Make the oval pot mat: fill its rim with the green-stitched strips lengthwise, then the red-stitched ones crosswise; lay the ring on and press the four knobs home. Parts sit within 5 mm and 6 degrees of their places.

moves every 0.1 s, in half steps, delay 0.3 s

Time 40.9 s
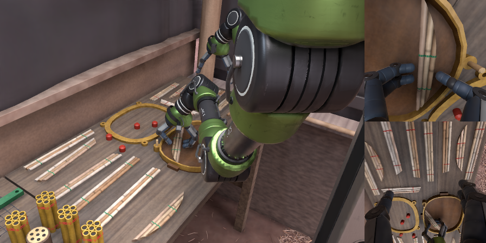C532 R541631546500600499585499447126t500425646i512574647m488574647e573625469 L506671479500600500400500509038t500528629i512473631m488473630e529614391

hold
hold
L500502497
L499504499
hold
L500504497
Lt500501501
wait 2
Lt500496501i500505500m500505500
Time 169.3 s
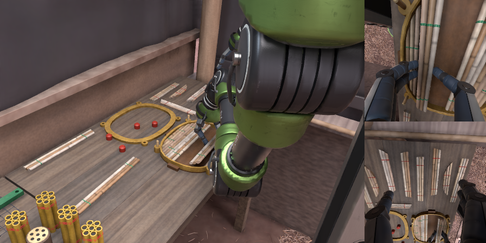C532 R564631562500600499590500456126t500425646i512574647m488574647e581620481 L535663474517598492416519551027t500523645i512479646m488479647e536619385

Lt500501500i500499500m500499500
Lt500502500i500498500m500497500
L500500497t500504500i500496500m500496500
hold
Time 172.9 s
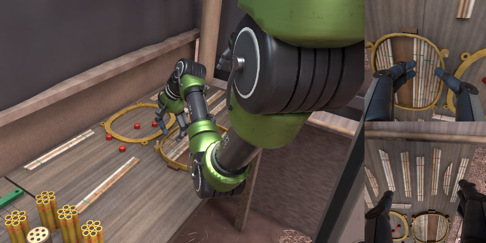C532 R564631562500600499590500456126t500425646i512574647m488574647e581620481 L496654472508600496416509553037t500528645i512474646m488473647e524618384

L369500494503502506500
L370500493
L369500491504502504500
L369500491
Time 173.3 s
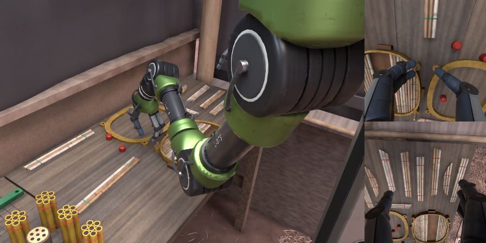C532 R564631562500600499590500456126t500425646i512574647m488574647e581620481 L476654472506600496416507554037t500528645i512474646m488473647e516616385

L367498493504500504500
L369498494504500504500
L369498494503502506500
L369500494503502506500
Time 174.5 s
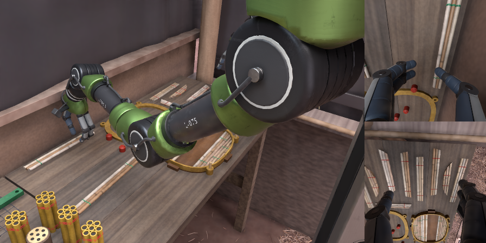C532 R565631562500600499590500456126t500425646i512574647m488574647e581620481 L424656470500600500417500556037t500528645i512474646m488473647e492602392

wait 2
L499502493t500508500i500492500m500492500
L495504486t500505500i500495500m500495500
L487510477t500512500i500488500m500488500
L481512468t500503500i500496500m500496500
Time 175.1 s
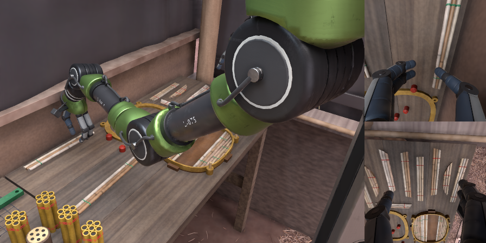C532 R564631562500600499590500456126t500425646i512574647m488574647e581620481 L424656470500600500417500556038t500528645i512473646m488473647e491602392

L477516464t500510500i500490500m500490500
L474516461t500504500i500496500m500496500
L474518464t500511500i500489500m500489500
L476520465t500517500i500483500m500483500
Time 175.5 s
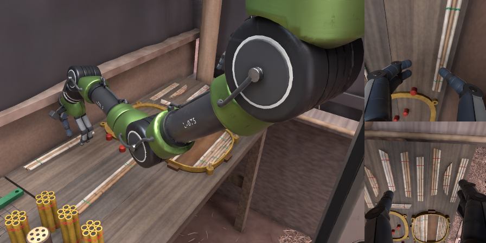C532 R564631562500600499590500456126t500425646i512574647m488574647e581620481 L422657467500600500417500556056t500537645i512464646m488464647e491603390

L483524473t500522500i500476500m500477500
L489526483t500521500i500479500m500480500
L493524490m500486500
L496518496m500493500
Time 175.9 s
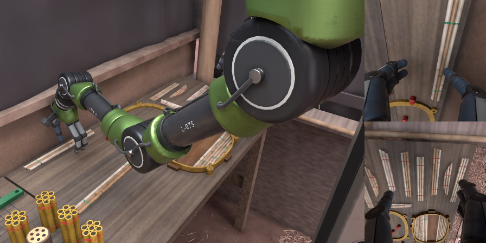C532 R564631562500600499590500456126t500425646i512574647m488574647e581620481 L418661462502600499417502556085t500552646i512449647m488450647e489603387

Lm500498500
L500504497m500500499
hold
hold
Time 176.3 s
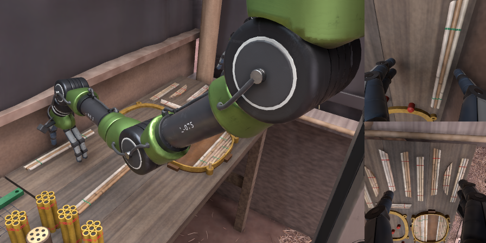C532 R564631562500600499590500456126t500425646i512574647m488574647e581620481 L417664460502600499417502556120t500569646i512432647m488432647e488603387

L503500500
L506500503
L510502507
L512504510
L512508510
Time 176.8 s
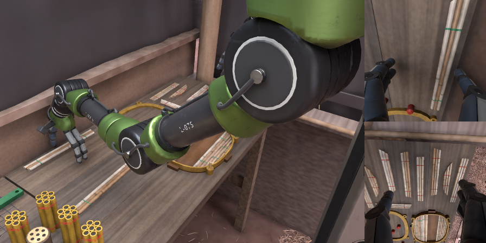C532 R564631562500600499590500456126t500425646i512574647m488574647e581620481 L417665461502600499417502556120t500569646i512432647m488432646e488603387

L510512507
L507512502
L504508499t500496500i500504500m500505500
L503504497t500495500i500505500m500506500
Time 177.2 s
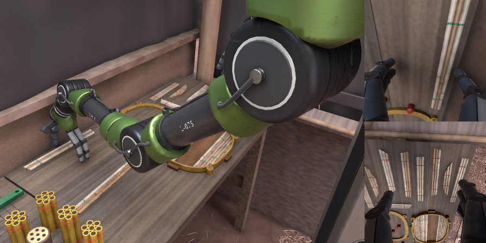C532 R564631562500600499590500456126t500425646i512574647m488574647e581620481 L418666462502600499417502556120t500569646i512432647m488432646e489603389

L504502496t500492500i500508500m500509500
Lt500488500i500511500m500512500
L506500495t500488500i500511500m500513500
L506498495t500489500i500511500m500513500
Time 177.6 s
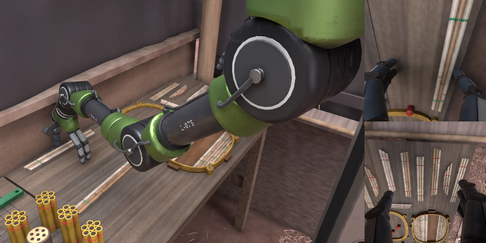C532 R564631562500600499590500456126t500425646i512574647m488574647e581620481 L419667463502600499417502556111t500565646i512437647m488437646e489603389

L506498495t500489500i500511500m500513500
L506498495t500489500i500512500m500512500
L506498495t500489500i500512500m500512500
L506498495t500488500i500512500m500512500
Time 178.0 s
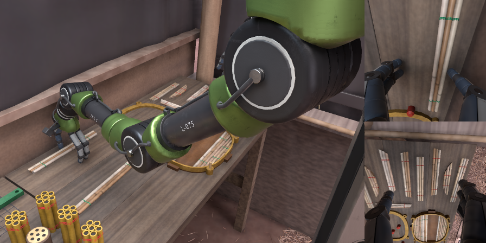C532 R564631562500600499590500456126t500425646i512574647m488574647e581620481 L420668462502600499417502556084t500552646i512449647m488452646e490604388

L506498495t500488500i500512500m500512500
Lt500488500i500512500m500505500
Lt500495500i500505500m500505500
Lt500498500m500501500
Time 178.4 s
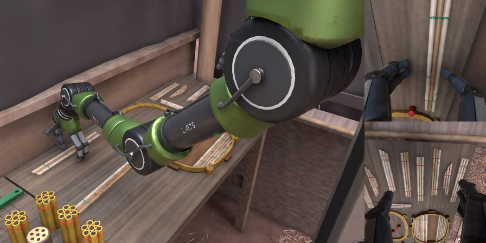C532 R564631562500600499590500456126t500425646i512574647m488574647e581620481 L420668462502600499417502556056t500538646i512463647m488466646e490604387

Lt500496499i500503499m500504500
hold
hold
Lt500497500i500502500m500503500
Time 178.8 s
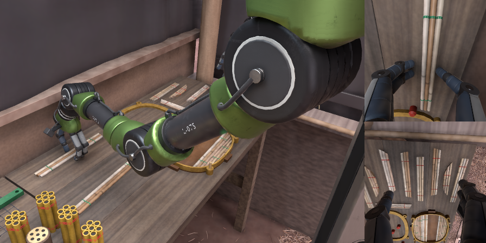C532 R564631562500600499590500456126t500425646i512574647m488574647e581620481 L421668462502600499417502556042t500531646i512471647m488471646e491605387

Lt500500501i500500501m500499500
Lm500499500
L499500499501498501500
L496500501503494503500t500501500
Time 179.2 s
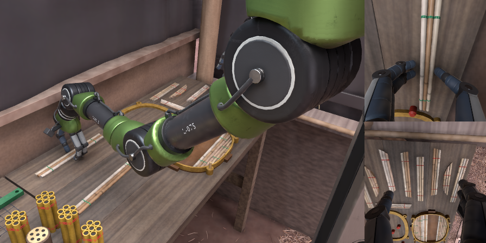C532 R564631562500600499590500456126t500425646i512574647m488574647e581620481 L421668462502600499417502556035t500526645i512474646m488475646e491605387

L496502501504492504500
L497502503503492503500
hold
L500502500
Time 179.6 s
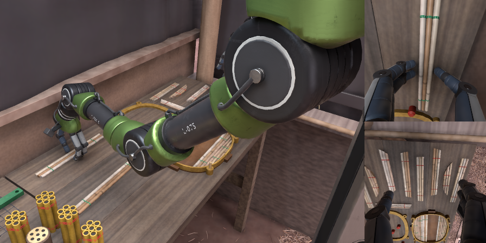C532 R564631562500600499590500456126t500425646i512574647m488574647e581620481 L420668462501600500416501554036t500527646i512473647m488474646e491605387

hold
hold
Lt500495500i500506500m500505500
hold
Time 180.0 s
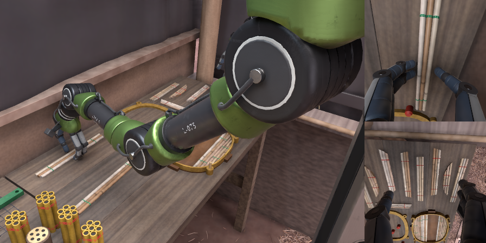C532 R564631562500600499590500456126t500425646i512574647m488574647e581620481 L420668463500600501415500552037t500527646i512473647m488474646e491604388

Lt500495500
Lt500498500i500502500m500501500
Lt500496499i500503499m500502499
hold
Lm500503499
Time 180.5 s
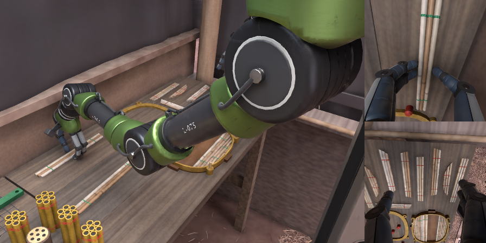C532 R564631562500600499590500456126t500425646i512574647m488574647e581620481 L420668463500600501415500552028t500523646i512477647m488478647e491604388

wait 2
L502500496
hold
L502498493
L502496487
L502494482
L502490476
L502490470
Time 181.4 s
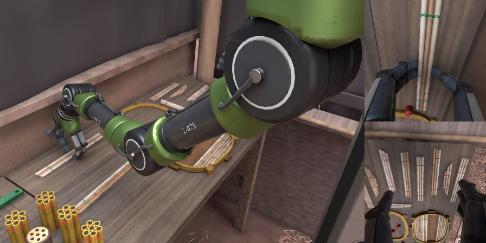C532 R564631562500600499590500456126t500425646i512574647m488574647e581620481 L420668462500600501415500552026t500522645i512478646m488478646e491605387

L504490463
L504494458
L506494454
L512496454
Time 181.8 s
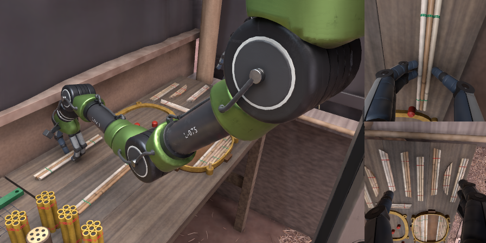C532 R564631562500600499590500456126t500425646i512574647m488574647e581620481 L420667458500600501415500552026t500522645i512478646m488478646e492608384

L519496455
L525496460
L530496461
L531496463500498500500
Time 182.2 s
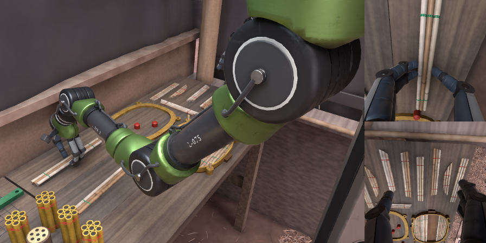C532 R564631562500600499590500456126t500425646i512574647m488574647e581620481 L421666452500600501415500552026t500522645i512478646m488478646e495612379

L531498463
L531498463
L532496464
L532496464500498500500
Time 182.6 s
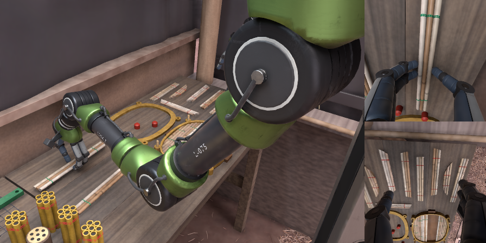C532 R564631562500600499590500456126t500425646i512574647m488574647e581620481 L426666446500600501414499552026t500522645i512478646m488478646e500617374

L535496464
L537496466
L536496469
L539498472
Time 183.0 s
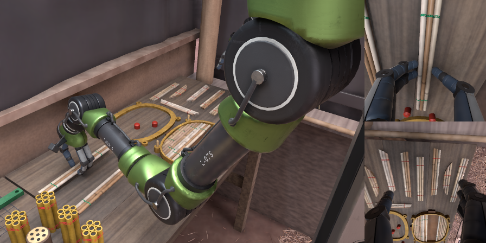C532 R564631562500600499590500456126t500425646i512574647m488574647e581620481 L431666441500600501414499551026t500522645i512478646m488478646e504621369

L539498474
L542498477499498499500
L543498479
L545498480
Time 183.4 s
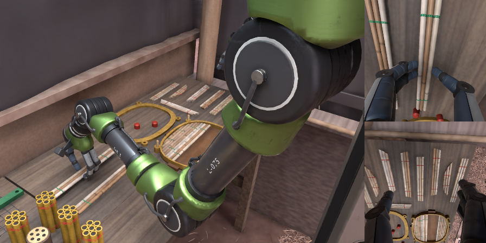C532 R564631562500600499590500456126t500425646i512574647m488574647e581620481 L436665437500600501414499551026t500522645i512478646m488478646e509624364

L545500477
L543500479
L543500479500500500500
L540498482
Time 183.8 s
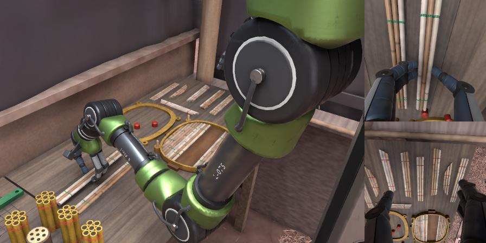C532 R564631562500600499590500456126t500425646i512574647m488574647e581620481 L443665434500600501413500550026t500522645i512478646m488478646e514626361

L539498480
L535498481
L530498483
L524498488
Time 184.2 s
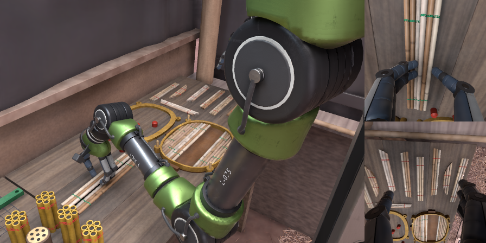C532 R564631562500600499590500456126t500425646i512574647m488574647e581620481 L449665431500600501413500550026t500522645i512478646m488478646e518628357

L519498491
hold
hold
L503500497
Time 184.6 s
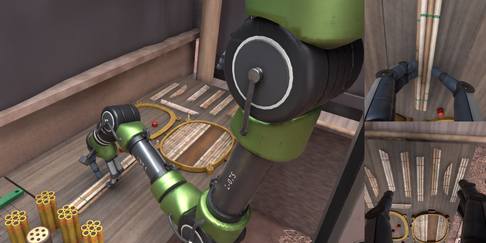C532 R564631562500600499590500456126t500425646i512574647m488574647e581620481 L454665429500600501413500550026t500522645i512478646m488478646e521628354

hold
hold
hold
hold
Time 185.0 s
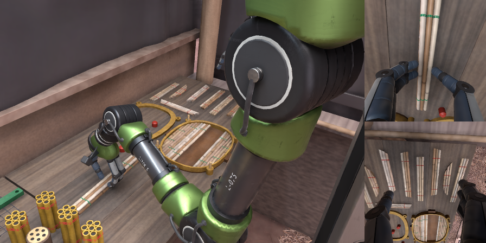C532 R564631562500600499590500456126t500425646i512574647m488574647e581620481 L454665429500600501413500550026t500521645i512478646m488479646e521629354

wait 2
L504504496
L504506496
L504508496
L503510494
hold
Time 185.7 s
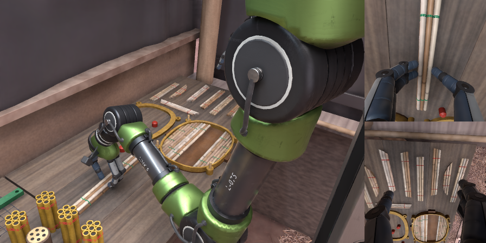C532 R564631562500600499590500456126t500425646i512574647m488574647e581620481 L454665429500600501413500550025t500521645i512478646m488479646e521629353

hold
hold
hold
L501500499
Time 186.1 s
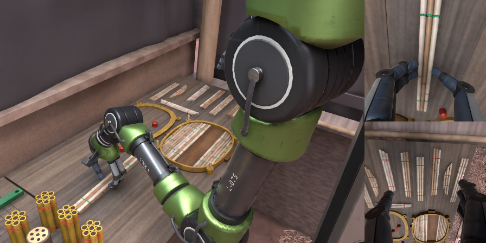C532 R564631562500600499590500456126t500425646i512574647m488574647e581620481 L455666428500600501413500550026t500522645i512478646m488479646e522629353

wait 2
L501492499
L503486497
L510478499
L521474499
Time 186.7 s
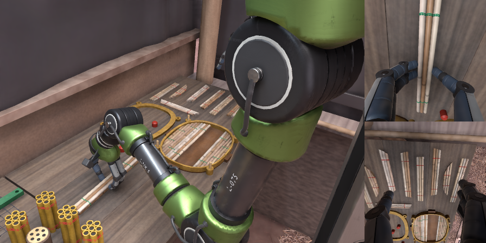C532 R564631562500600499590500456126t500425646i512574647m488574647e581620481 L455667428500600501413500550025t500521645i512478646m488479646e522629353

L538476503
L554482505
L566488507
L573490508
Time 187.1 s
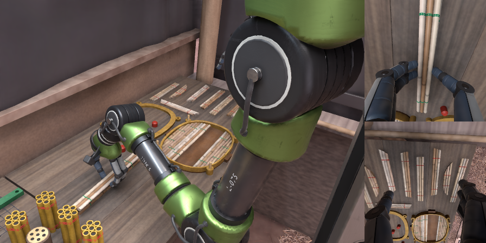C532 R564631562500600499590500456126t500425646i512574647m488574647e581620481 L457663429500600501413500550025t500521645i512478646m488479646e523629353

L575492510
L576494511
L574496518500502497500
L573496525
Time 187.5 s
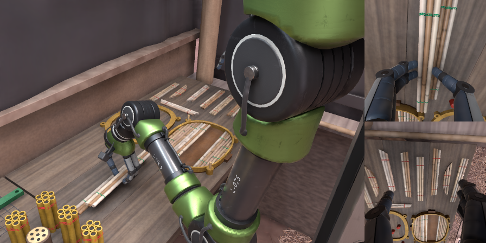C532 R564631562500600499590500456126t500425646i512574647m488574647e581620481 L468662430500600501413500550025t500521645i512478646m488479646e526630350

L571498532499502496500
L567498536
L567500539497502494500
L567502539
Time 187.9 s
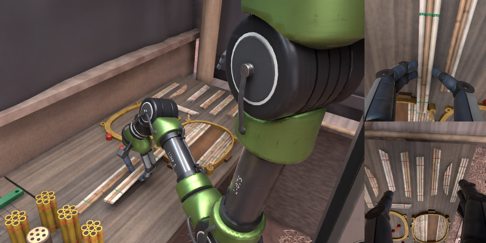C532 R564631562500600499590500456126t500425646i512574647m488574647e581620481 L479661434501600500414500551025t500521645i512478646m488479646e528630350

L567500539497502494500
L567500539
L567498539499502496500
L568498541499502496500
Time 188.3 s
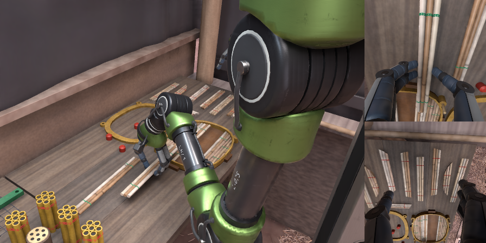C532 R564631562500600499590500456126t500425646i512574647m488574647e581620481 L490662440503600499414503551025t500521645i512478646m488479646e528629353

L569496542499502496500
L571498543497502494500
L568498546
L565500549497500494500
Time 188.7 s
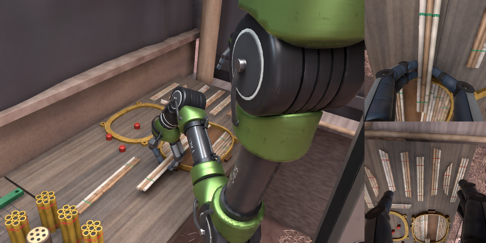C532 R564631562500600499590500456126t500425646i512574647m488574647e581620481 L500661447505600498415505552025t500521645i512478646m488479646e529628358

L559500554497500494500
L553500557496500493500
L550498560496500493500
L549500561496500493500
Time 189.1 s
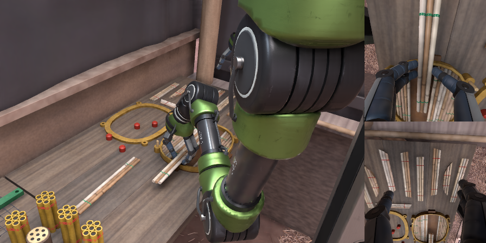C532 R564631562500600499590500456126t500425646i512574647m488574647e581620481 L510662454508600496415509552025t500521645i512478646m488479646e530627365

L550500560496500493500
L550500560496500493500
L549500558496500493500
L546500558497500491500
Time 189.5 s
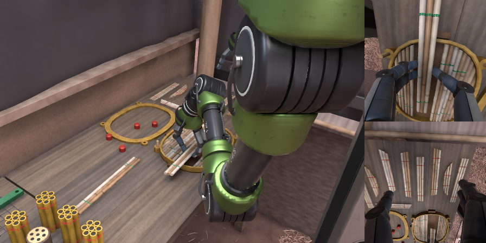C532 R564631562500600499590500456126t500425646i512574647m488574647e581620481 L518662464511599494416513552025t500521645i512478646m488479646e531623375

L541500550
L535500541497500494500
L527498532499500496500
L519498523
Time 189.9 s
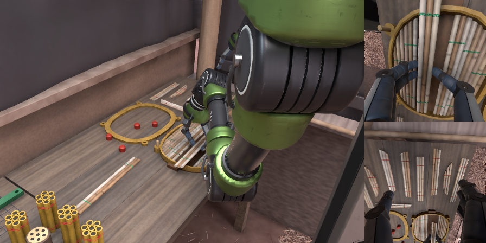C532 R564631562500600499590500456126t500425646i512574647m488574647e581620481 L525662473515598491416518552025t500521645i512478646m488479646e533619384

L512498513
hold
hold
hold
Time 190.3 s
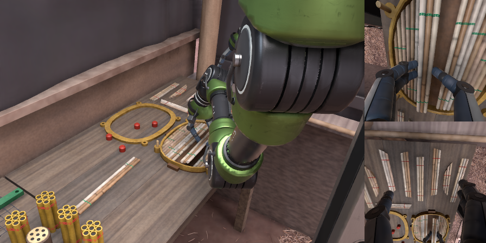C532 R564631562500600499590500456126t500425646i512574647m488574647e581620481 L529662478517598490417520552025t500521645i512478646m488479646e533616389

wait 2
L501506499
L500514497
L500520497500502500500
L500520497i500501500m500501500
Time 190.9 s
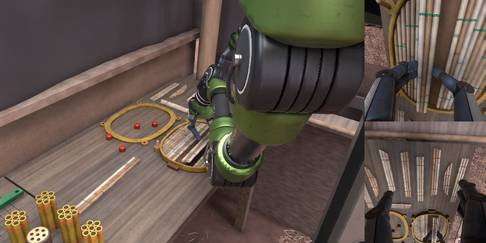C532 R564631562500600499590500456126t500425646i512574647m488574647e581620481 L529662478517598491417520552025t500521645i512478646m488479646e534616389

L502514496t500499500
Lt500501500i500499500m500499500
Lt500502500i500498500m500498500
Lt500504500i500496500m500496500
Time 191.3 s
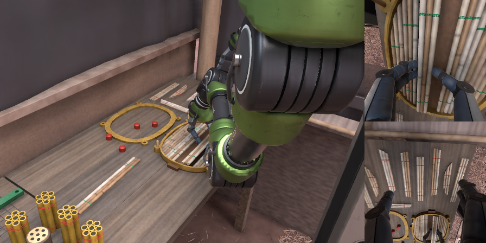C532 R564631562500600499590500456126t500425646i512574647m488574647e581620481 L529665478517598490417520552026t500521645i512478646m488479646e533616389

hold
hold
Lt500502500i500496500m500499500
Lt500502500
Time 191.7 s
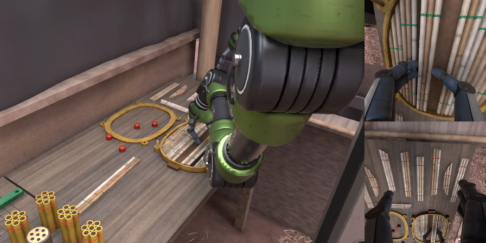C532 R564631562500600499590500456126t500425646i512574647m488574647e581620481 L529666478517598490417520552030t500524645i512477646m488476646e533616388

Li500500501
L503500497i500501500
L506498495500498500500t500502501
L510498493
L512498492499496499500i500501500
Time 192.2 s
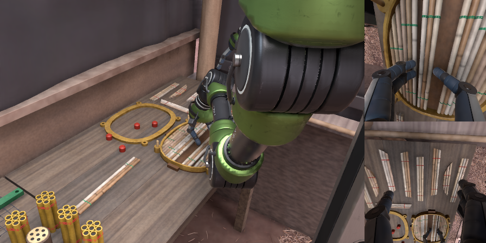C532 R564631562500600499590500456126t500425646i512574647m488574647e581620481 L529666478517598490417520552033t500525645i512474646m488475646e534616388

L510498490t500501500
L509500492
L506500492
Lt500499500
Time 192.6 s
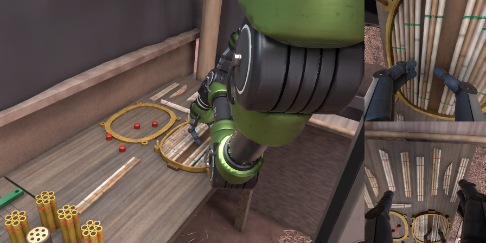C532 R564631562500600499590500456126t500425646i512574647m488574647e581620481 L531665478518598490416520551035t500527646i512475646m488475646e534616388

L503500494
hold
Lt500498500
hold
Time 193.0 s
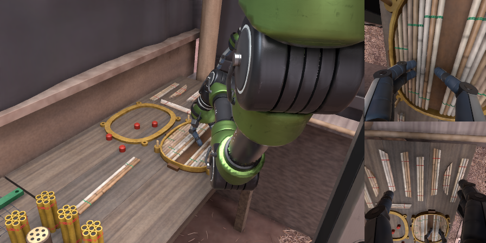C532 R564631562500600499590500456126t500425646i512574647m488574647e581620481 L531665477518598490416520551035t500527645i512475646m488475646e534617388

hold
L497490500
L492480500
L482470492501500504500t500498499
L469466482504500507500t500500499
L449464460505500512500t500501500i500499500
L430462442507498513500m500499500
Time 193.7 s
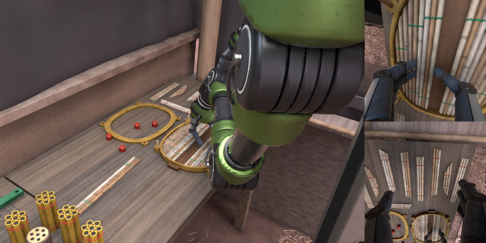C532 R564631562500600499590500456126t500425646i512574647m488574647e581620481 L530663477518598490416520551033t500525645i512475646m488475646e534617388

L415468429507498513500t500502501
L408480422507498510500
L408492416504500507500
L407500415503500506500
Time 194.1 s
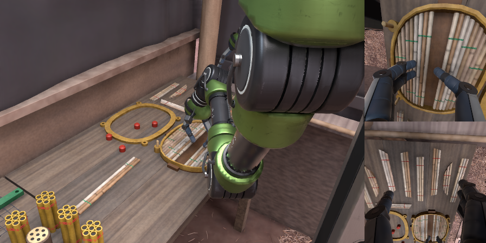C532 R564631562500600499590500456126t500425646i512574647m488574647e581620481 L521658470512599494415513551035t500526645i512474646m488475646e532620381

L407502412503500506500m500500501
L405504413503498506500
L405504413504498507500
L402506416
